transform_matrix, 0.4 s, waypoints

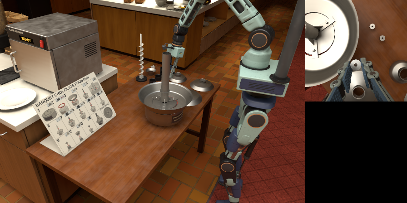R 505 -74 210, 13 18 -97, 81 -59 0, 23. Base. Camera 151 1313 923, 27 -80 -54, -95 -33 1
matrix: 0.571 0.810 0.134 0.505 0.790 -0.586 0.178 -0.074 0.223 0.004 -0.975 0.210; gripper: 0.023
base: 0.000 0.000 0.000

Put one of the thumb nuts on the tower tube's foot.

matrix: 0.131 0.991 0.028 0.433 0.966 -0.134 0.223 0.019 0.225 -0.002 -0.974 0.208; gripper: 0.014
